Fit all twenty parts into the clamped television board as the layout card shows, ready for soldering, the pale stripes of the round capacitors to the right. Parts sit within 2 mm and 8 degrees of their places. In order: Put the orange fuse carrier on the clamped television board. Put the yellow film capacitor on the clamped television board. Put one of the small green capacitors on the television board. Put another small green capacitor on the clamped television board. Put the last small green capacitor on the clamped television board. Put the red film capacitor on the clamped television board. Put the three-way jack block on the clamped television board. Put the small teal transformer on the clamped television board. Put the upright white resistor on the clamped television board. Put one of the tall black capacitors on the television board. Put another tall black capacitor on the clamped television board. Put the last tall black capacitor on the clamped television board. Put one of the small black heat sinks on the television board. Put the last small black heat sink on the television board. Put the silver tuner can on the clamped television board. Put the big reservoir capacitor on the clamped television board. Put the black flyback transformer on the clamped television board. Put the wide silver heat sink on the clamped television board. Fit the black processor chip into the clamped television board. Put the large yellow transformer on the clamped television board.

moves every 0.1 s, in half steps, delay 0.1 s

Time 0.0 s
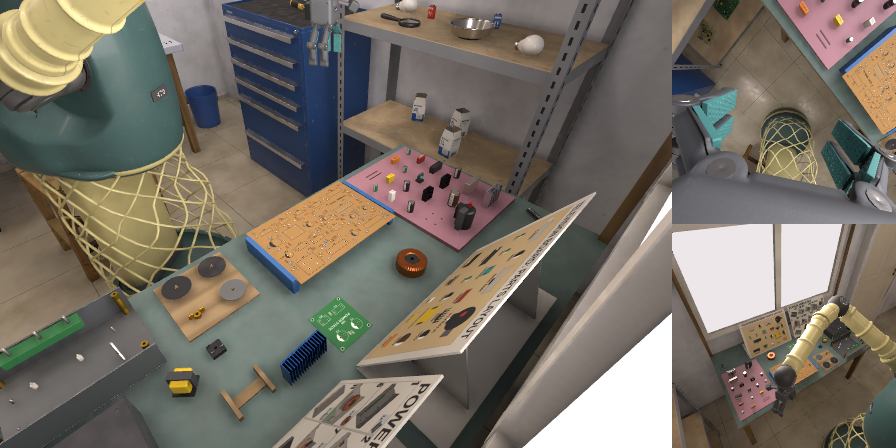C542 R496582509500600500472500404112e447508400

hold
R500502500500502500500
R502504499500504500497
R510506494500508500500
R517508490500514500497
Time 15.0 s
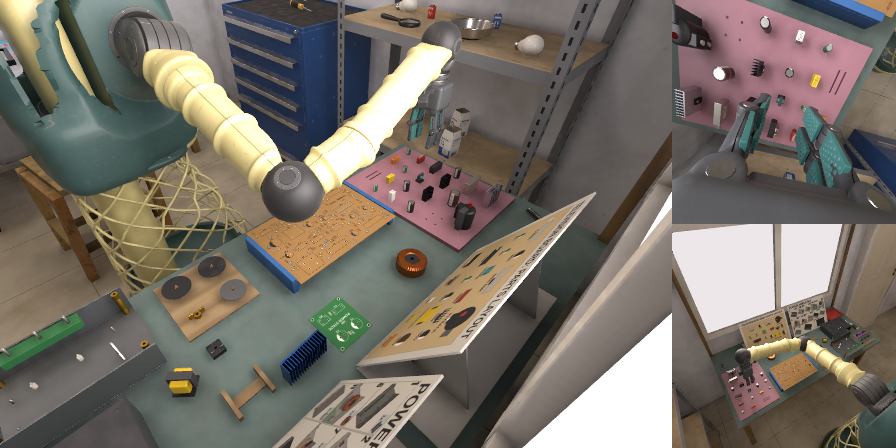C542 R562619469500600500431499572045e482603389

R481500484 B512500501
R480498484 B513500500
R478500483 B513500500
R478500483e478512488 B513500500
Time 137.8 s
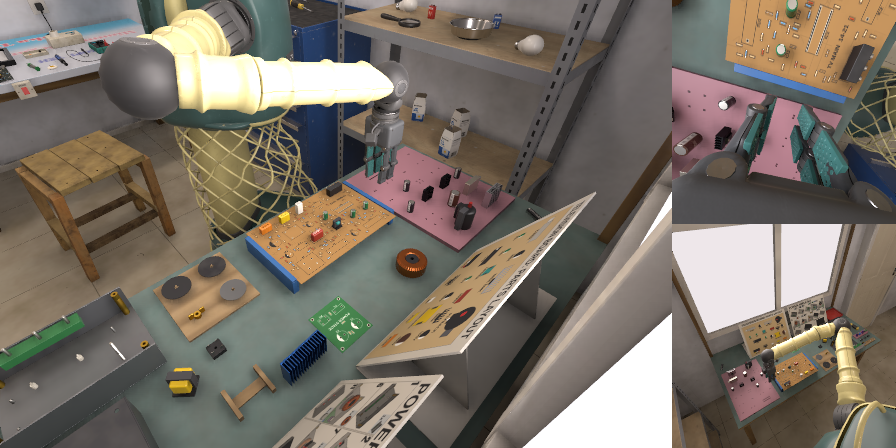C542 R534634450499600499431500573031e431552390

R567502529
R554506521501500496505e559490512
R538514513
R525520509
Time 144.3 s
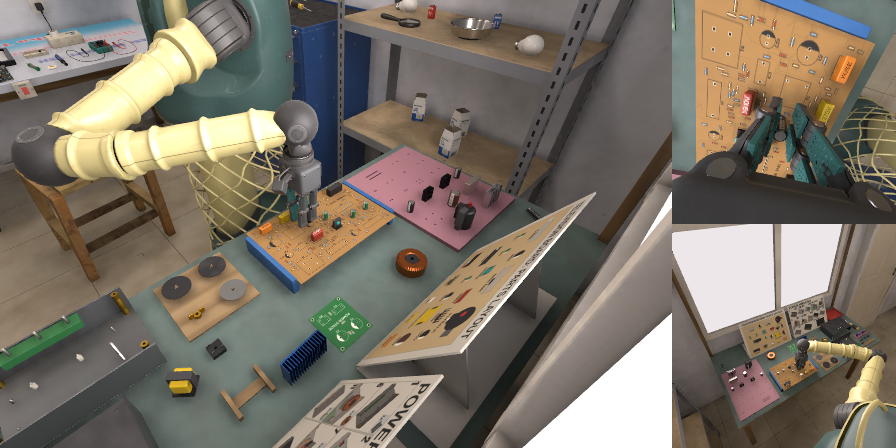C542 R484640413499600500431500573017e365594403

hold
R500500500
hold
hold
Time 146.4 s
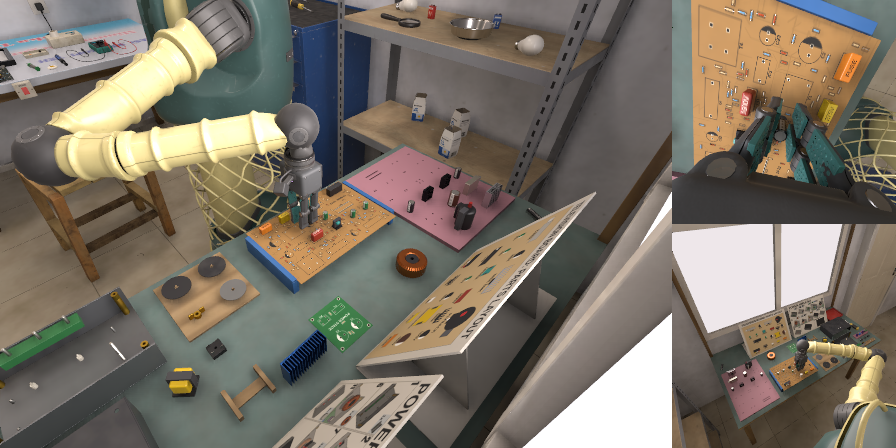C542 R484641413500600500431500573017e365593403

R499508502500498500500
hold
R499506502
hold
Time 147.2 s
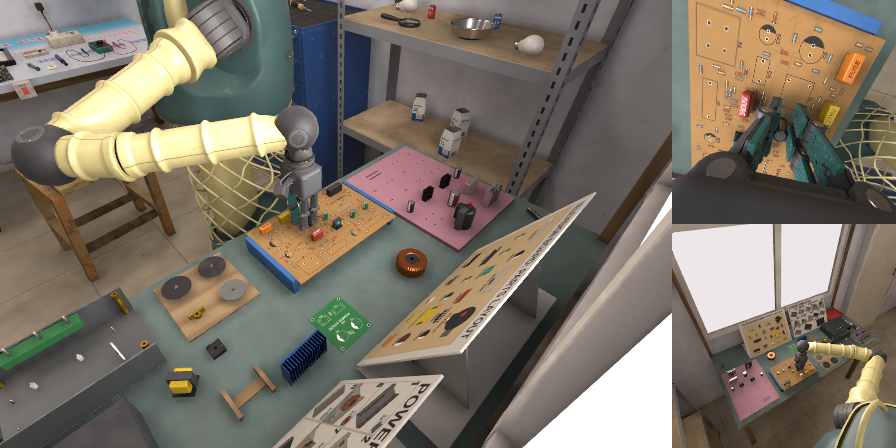C542 R484642413500600500431500572019e365594403

hold
hold
hold
R500490500
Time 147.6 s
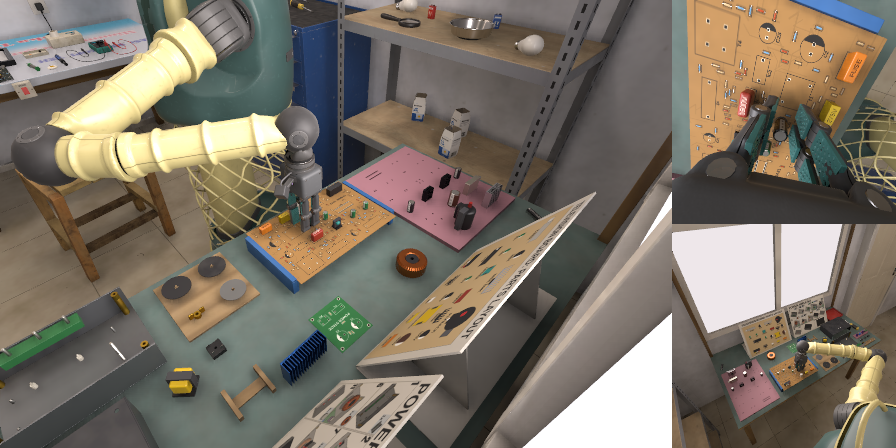C542 R484642413500600500431500572026e365593403

R500482500
R500476500
R499472502
R501468502
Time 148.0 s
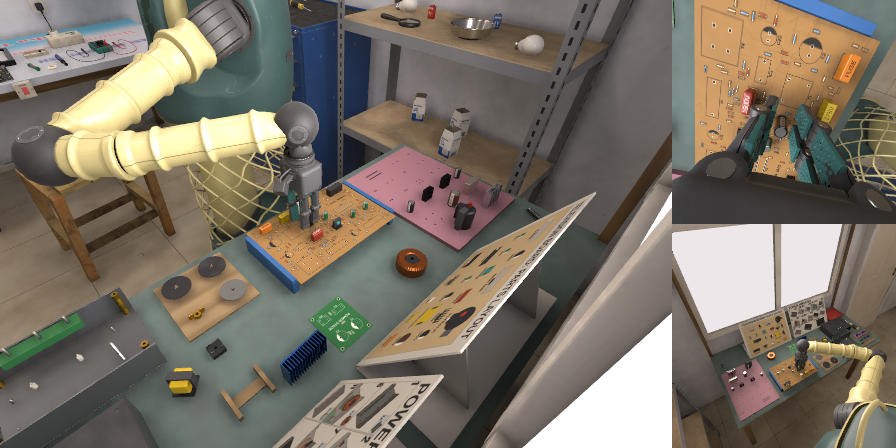C542 R484639413500600500431500572026e365593403

R504468501499500502500
R517476505
R536486514500500500505
R557494520
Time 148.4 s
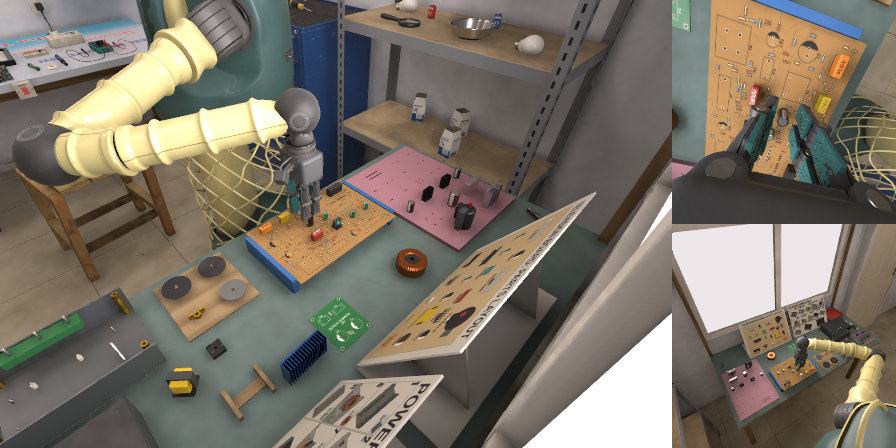C542 R486633413500600500431500572026e367592401

R573496522500500500503
R588496529
R596496535
R600498534
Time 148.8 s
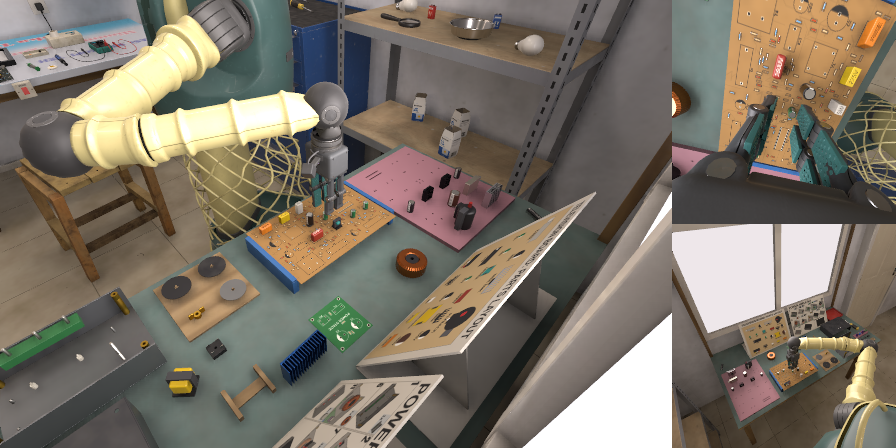C542 R501632418499600500431500572029e384580394

R599502534
R599500532
R599500532501500498504
R599498532
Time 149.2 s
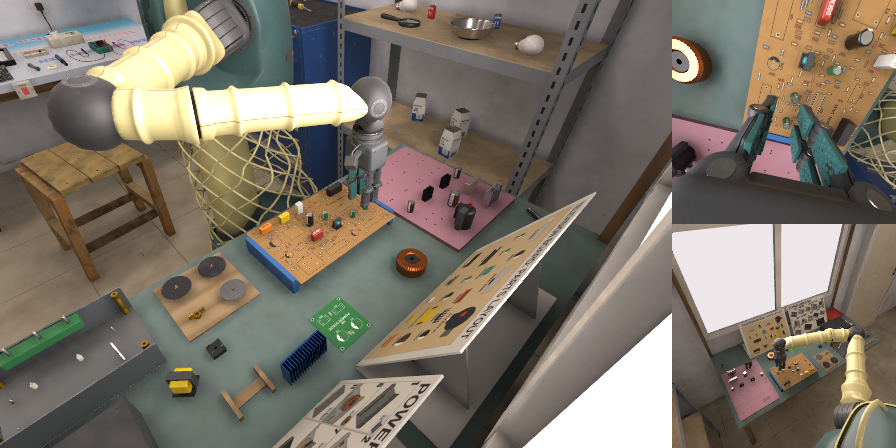C542 R522633425499600500431499572029e409563388

R596498529
R580500526
R562506522
R544512514
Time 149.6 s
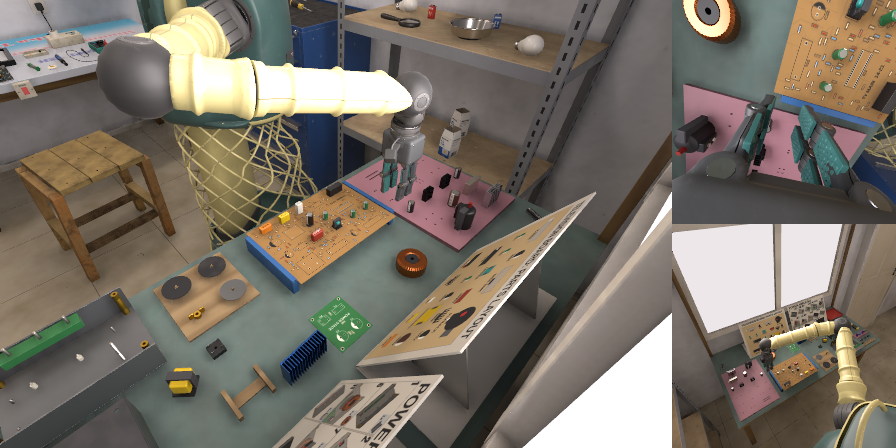C542 R542633431499600500431499572033e432550390

R530520511
R519532507
R511540505
R503536503
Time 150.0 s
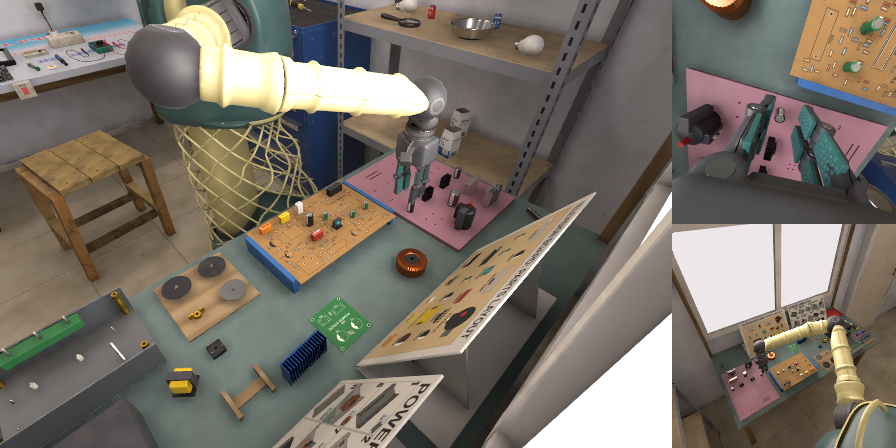C542 R550637434499600500431500572033e442548391

R502522501
R500510500
hold
hold
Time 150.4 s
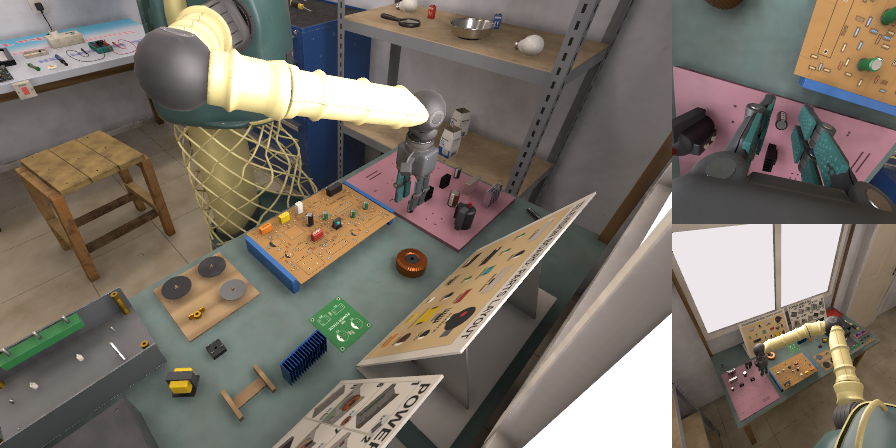C542 R550643434499600500431500572033e444549392

hold
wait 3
R499504502
R499512502500502500496
R499520504
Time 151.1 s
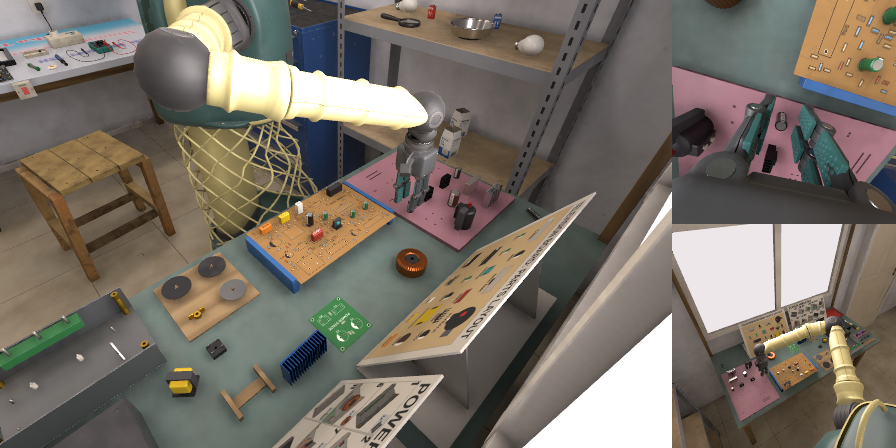C542 R550644434500600500431500572033e443549391

R499524504500500500496
R499522502
R498516499
R498508499
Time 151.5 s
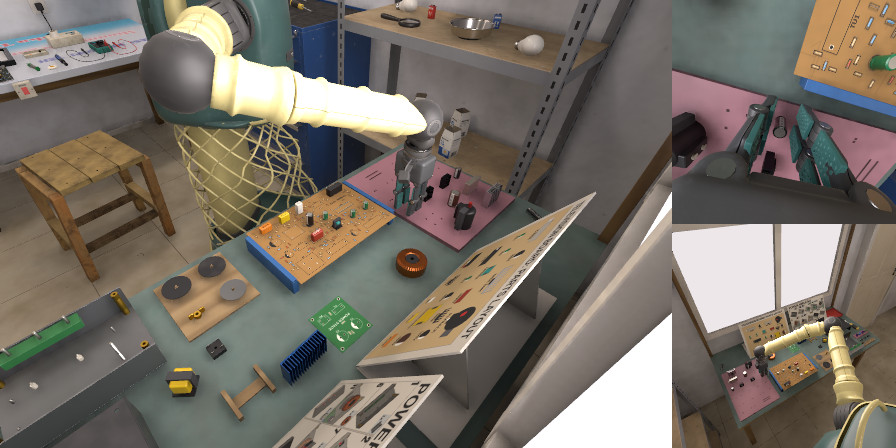C542 R550649434500600500431500573029e445550392

hold
hold
R499498502500500500484
hold
hold
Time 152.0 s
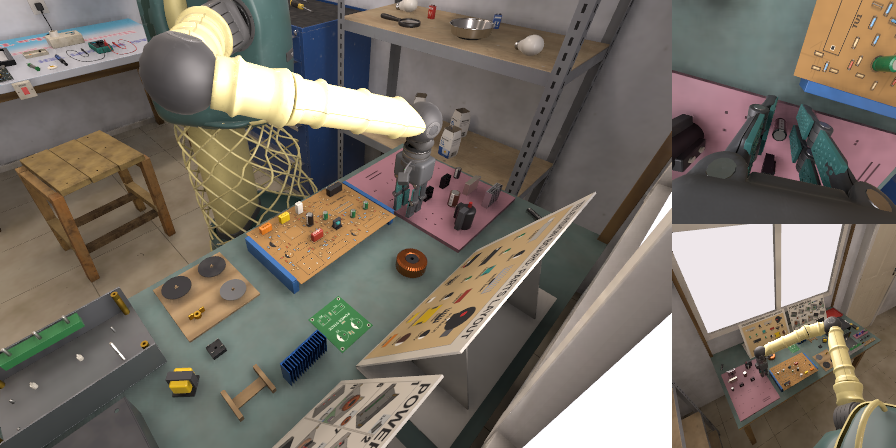C542 R550649434500600500431500573028e445550392

hold
R500500500
R500500500500500500493
R499500502500500500504
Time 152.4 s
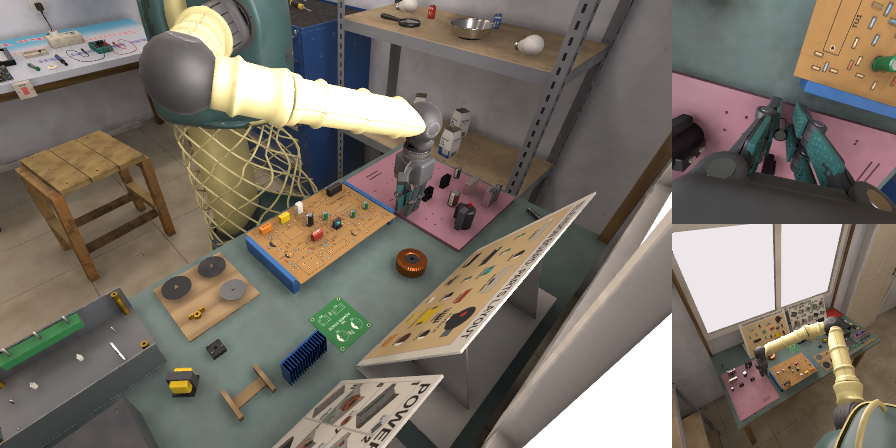C542 R550649434500600500431500573017e445550392

hold
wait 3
R500492500
R500482500
R500468500
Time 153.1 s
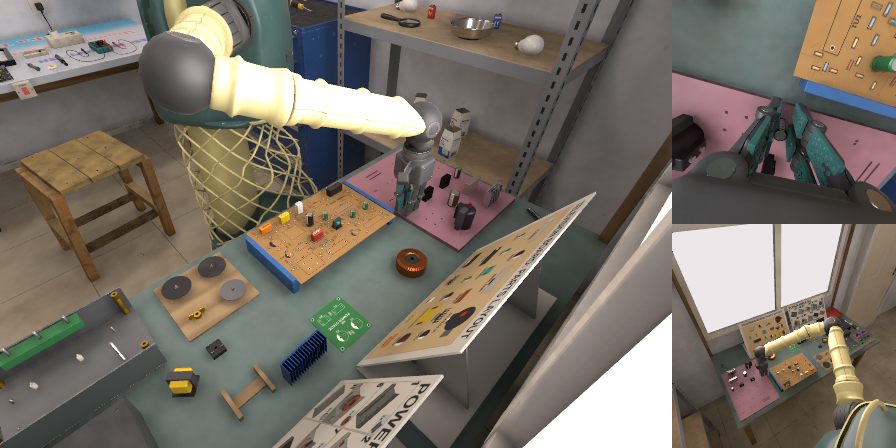C542 R550649434500600500431500573017e445550392

R500456500
R498446499
R494442498
R484448491e468502495
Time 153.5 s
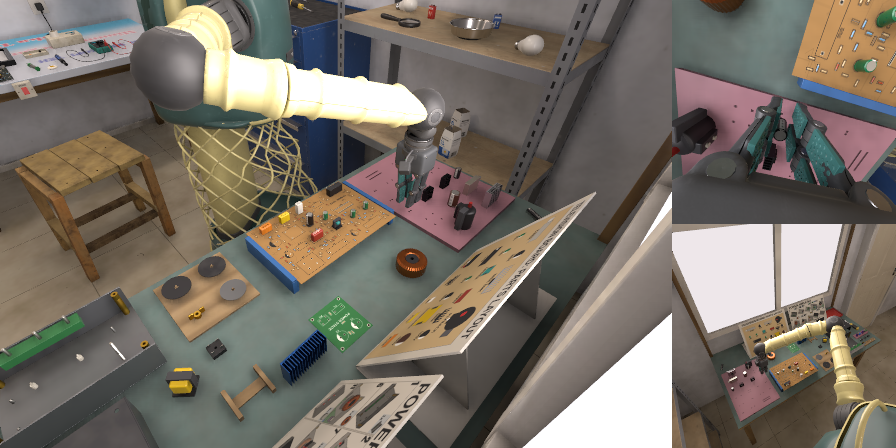C542 R549640434500600500431500573017e442548391

R469462483
R452482472
R437494464
R424498458
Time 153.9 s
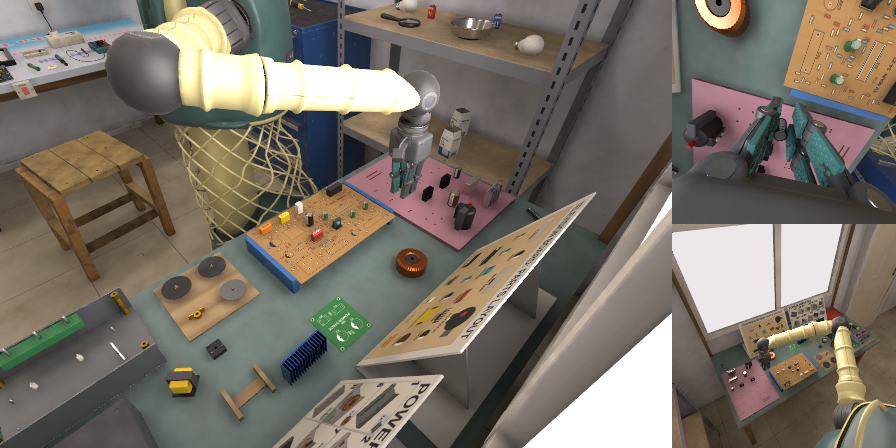C542 R543632430500600500431500573017e432550390

R415498454
R412496451
R411496448
R413498449
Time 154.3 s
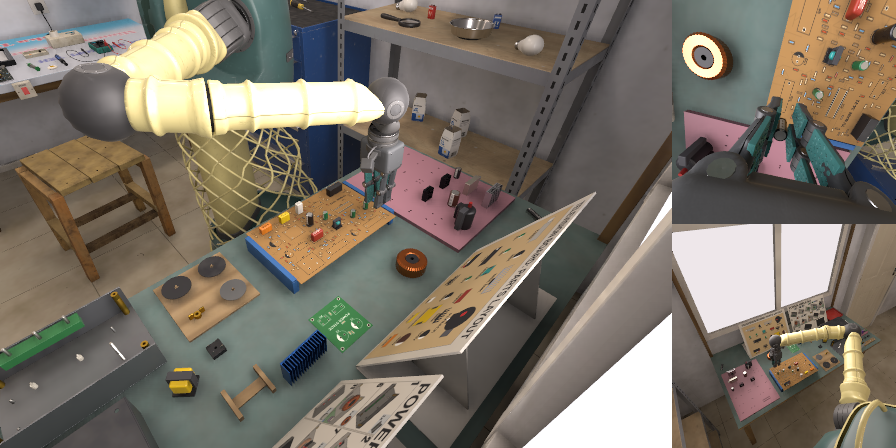C542 R526631420500600500431500573017e409562388

R413500449e401568518
R413500447
R411498446
R413500447
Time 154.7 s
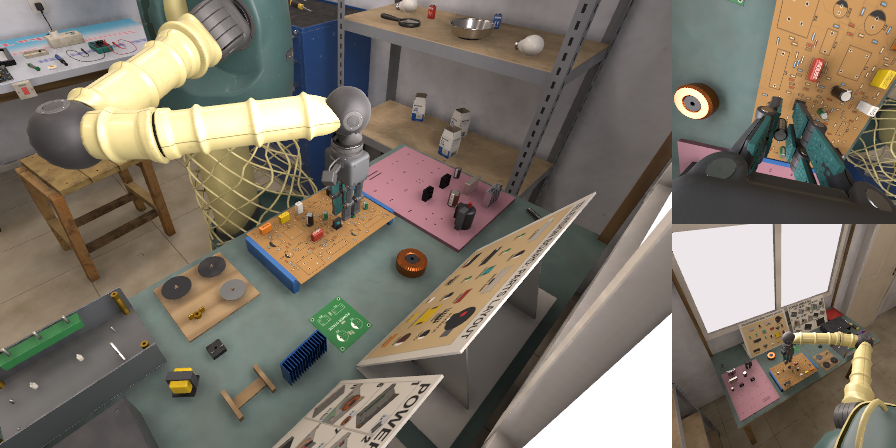C542 R507631408500600501431500573017e387578392

R415502447
R420502451
R423500456
R434500463
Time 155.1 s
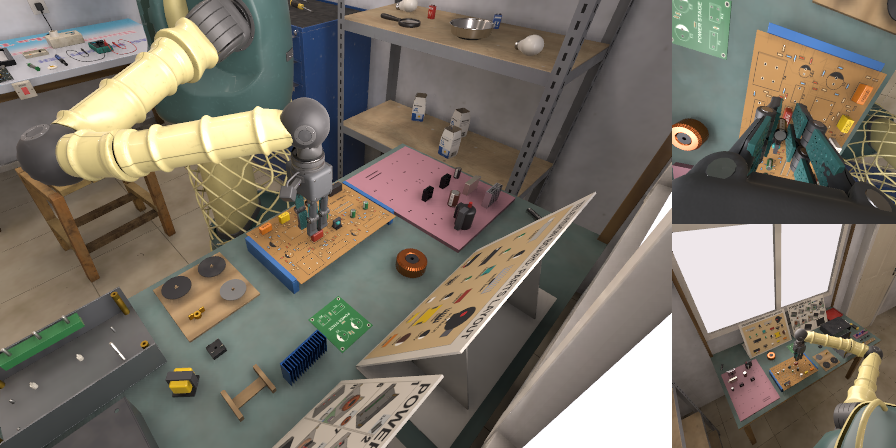C542 R488632397501600501431500573017e369592401

R447502468
R463506477
R475512487
R483522493
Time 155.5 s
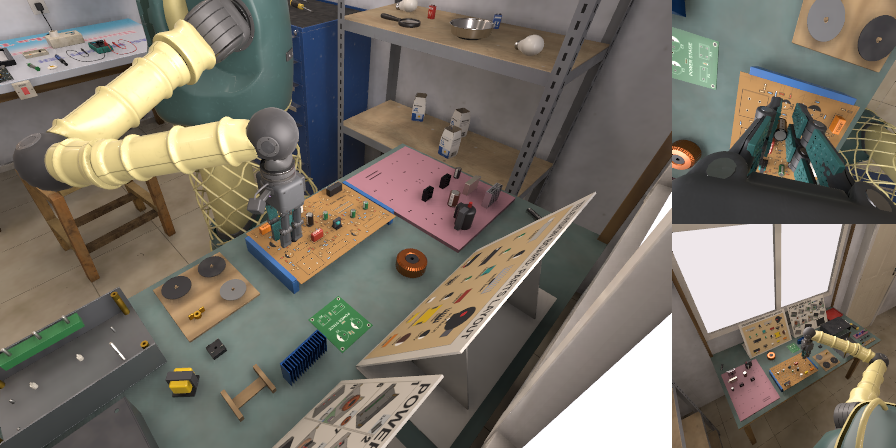C542 R476633389500600501431500573017e360599407

R489532495
R495530496
R500520500
R501510502
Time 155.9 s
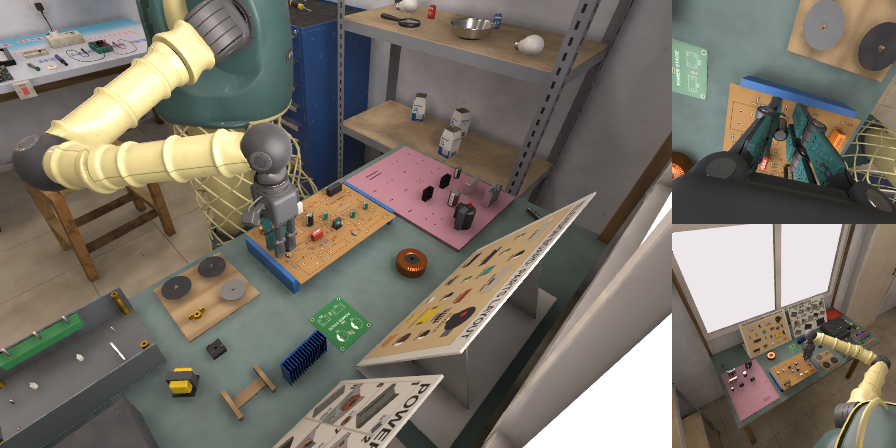C542 R474639388500600500431499573017e357600409

hold
hold
R500498500
R500498500
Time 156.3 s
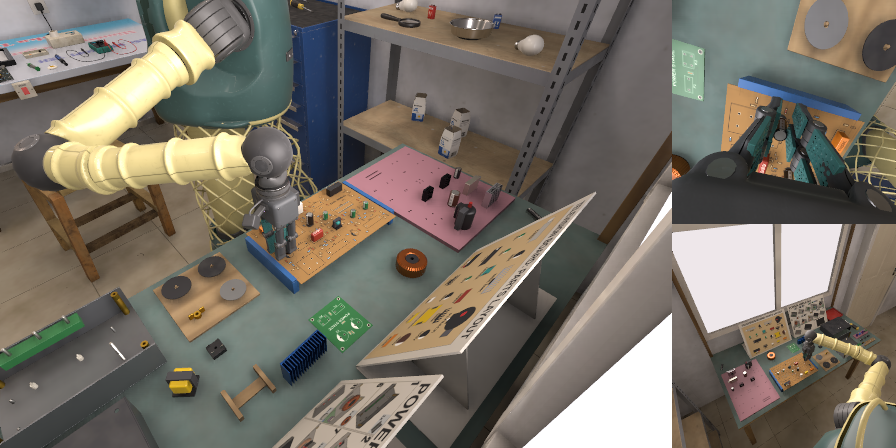C542 R474640388500600500431500573017e357601409

hold
hold
R500502500
hold
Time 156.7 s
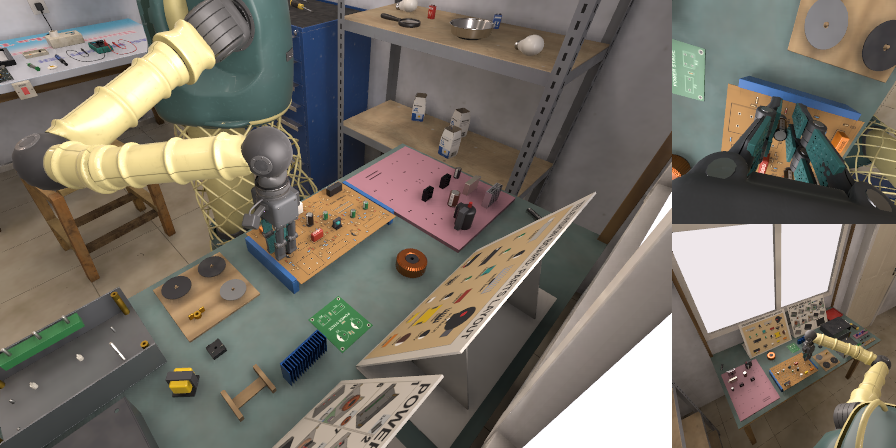C542 R474640388500600500431500573017e357601409

R499504502
R499506502
R499506502
R499506502
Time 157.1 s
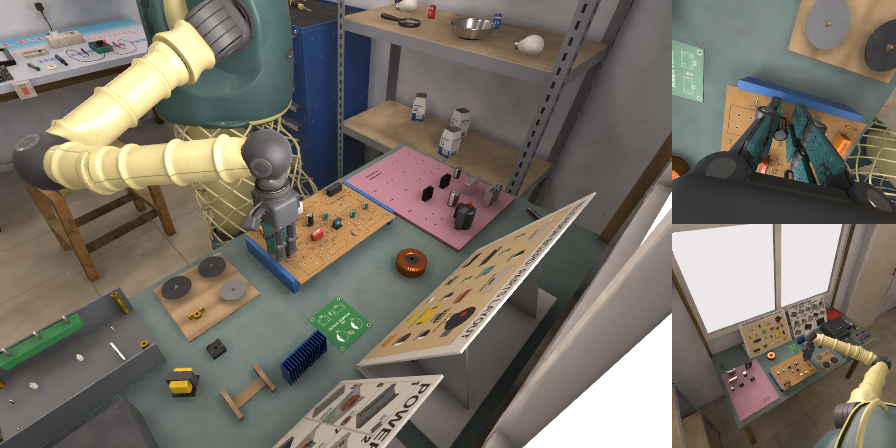C542 R474641388500600500431500573017e357601409

R499508502
R500508500
hold
hold
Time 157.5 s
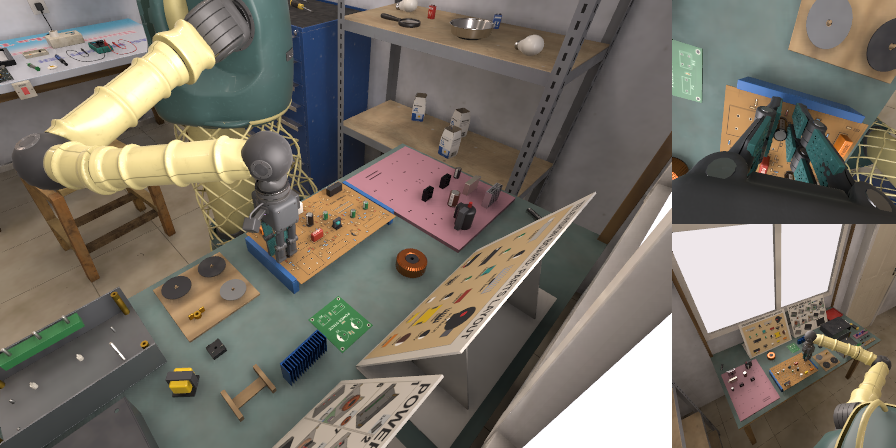C542 R474642388500600500431500573017e357601409

hold
R499502502498500501515
R499502502498500501509
hold
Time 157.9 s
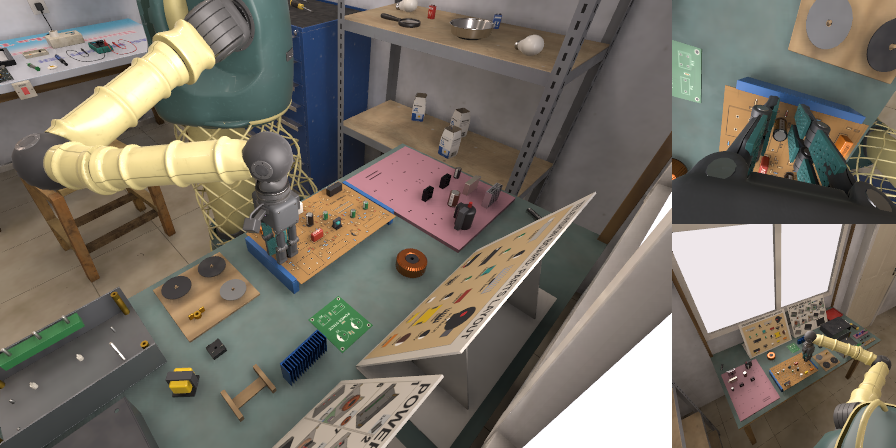C542 R474642388499600500431500573032e357601409

hold
hold
hold
R501490502
R501482502
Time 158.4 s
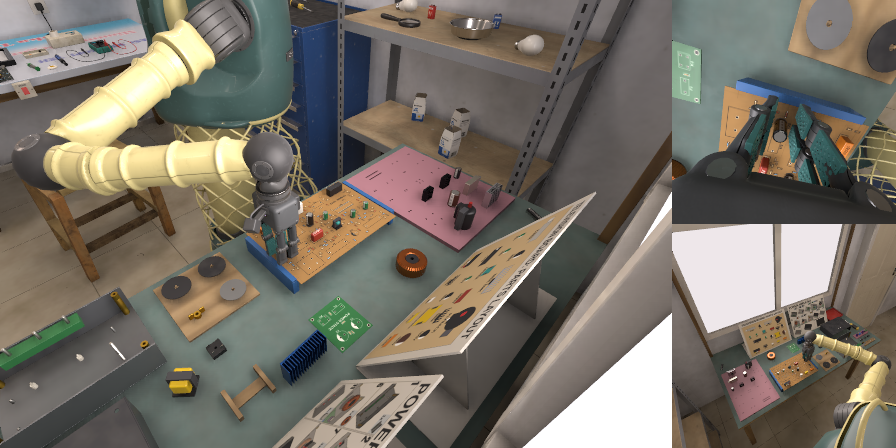C542 R474642388499600500431500573026e357601409

R501476502
R499472502
R499470502
R503470505
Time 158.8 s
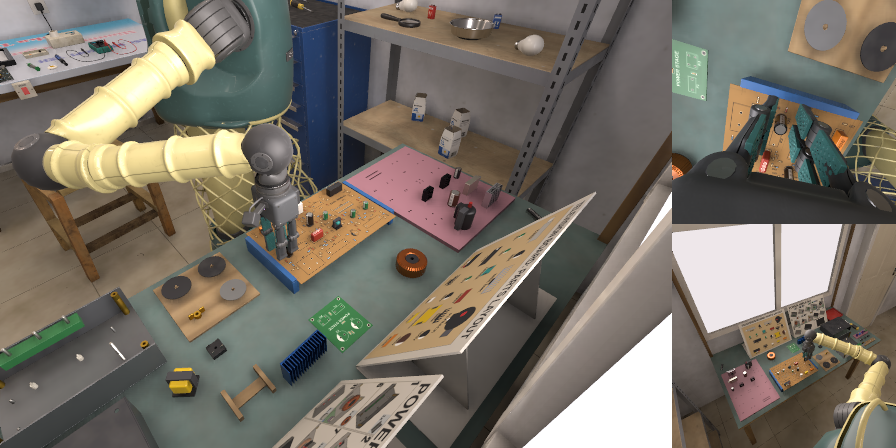C542 R474638388499600499431500573026e357600408

R513476512
R528482520
R543492533
R558496545500500500505
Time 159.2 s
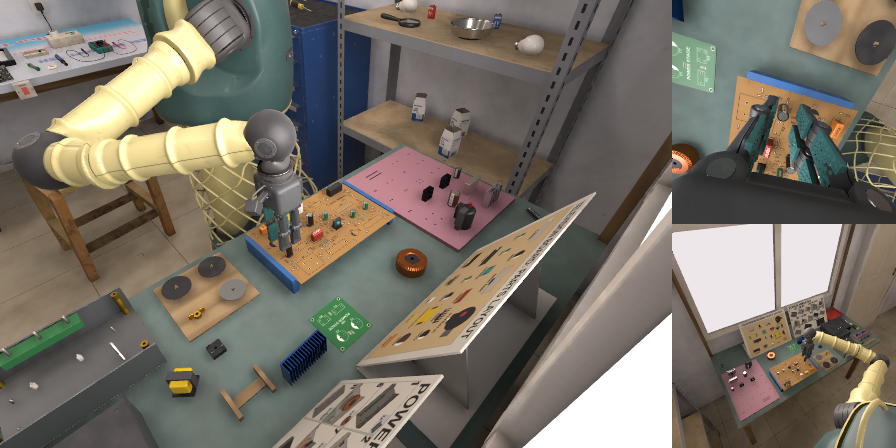C542 R477633390499600499431500573026e360598406

R570498555
R579498559
R584500563
R586500563
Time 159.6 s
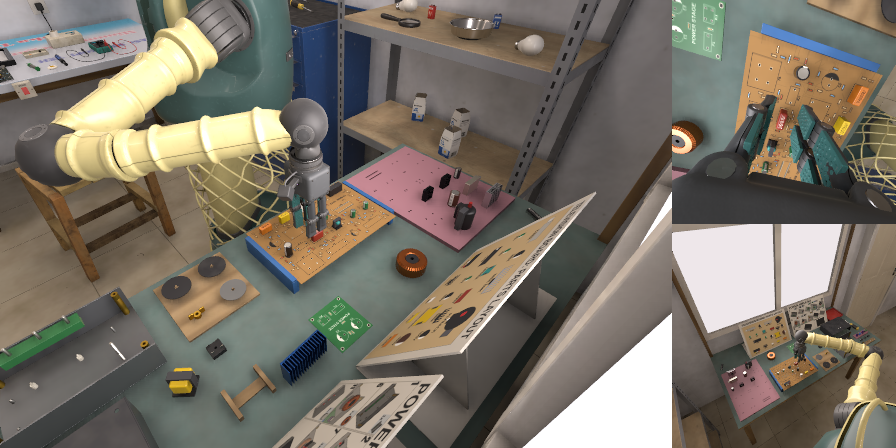C542 R491633401499600499431500573031e372589399

R586498563
R586496563
R587496562501500498503
R587496562
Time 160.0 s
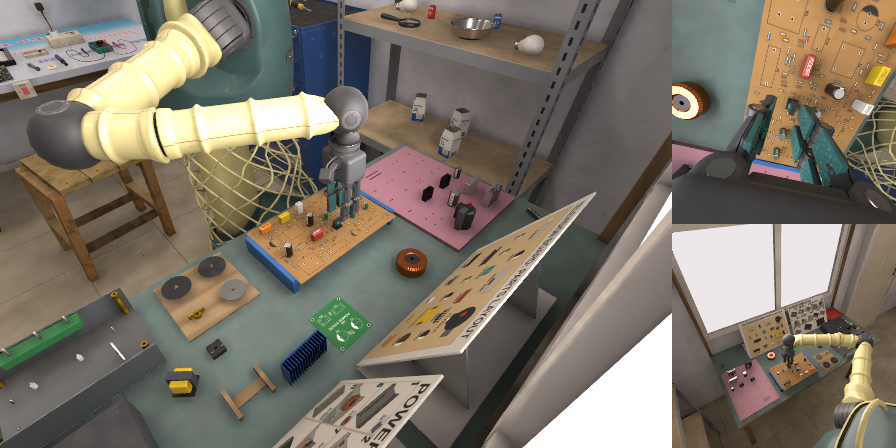C542 R509633414499600499431500573031e392574391

R587498562502500499495
R588500564502500499497
R588498564
R589498562
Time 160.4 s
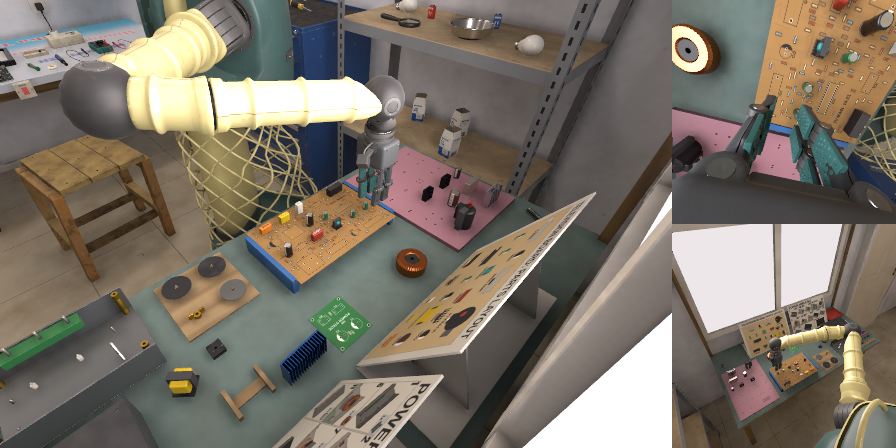C542 R528633427498600500431499573031e416557388

R588498564
R587498566
R587498566e609466526
R590498565501500496504
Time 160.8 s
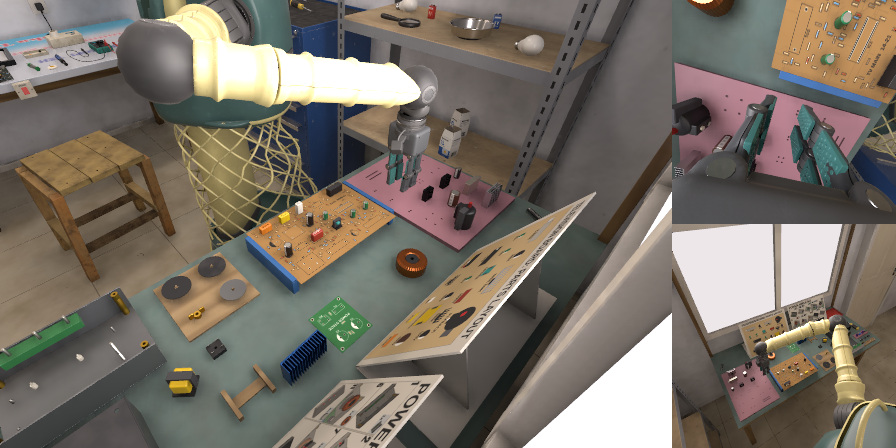C542 R547633441498600500431499573031e442545392

R589498562
R589494562501500498497
R588496564
R588498564
